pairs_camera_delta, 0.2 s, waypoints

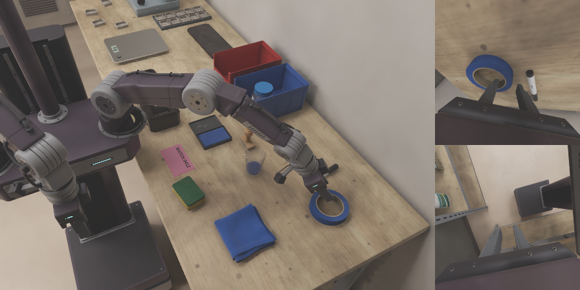R -323 194 820, -1 67 74, -41 -68 61, 30. L 329 136 1040, 56 52 64, -8 -74 67, 46. Camera 893, 1 -67 -74

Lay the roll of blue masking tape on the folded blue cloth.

R: position x=+0 y=+0 z=+0 | L: position x=+0 y=+11 z=+12 rotation rx=+0.3 ry=+0.6 rz=-0.3
